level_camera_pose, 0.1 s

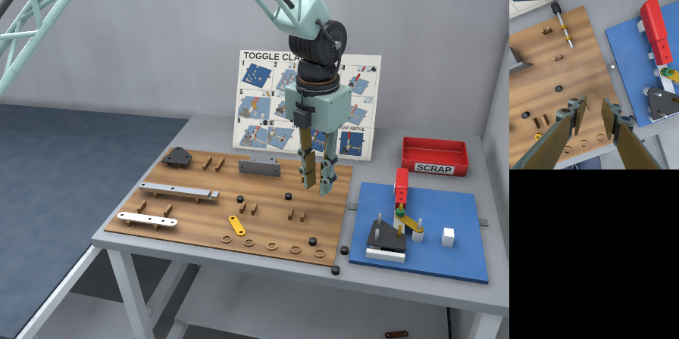R 110 639 896, 2 100 0, 71 -1 -71, 34. Base. Camera 744, -3 55 83, 100 6 0
R527660474502600500571499429034 B500500500

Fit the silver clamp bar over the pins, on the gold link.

R515660477500600500559500419034
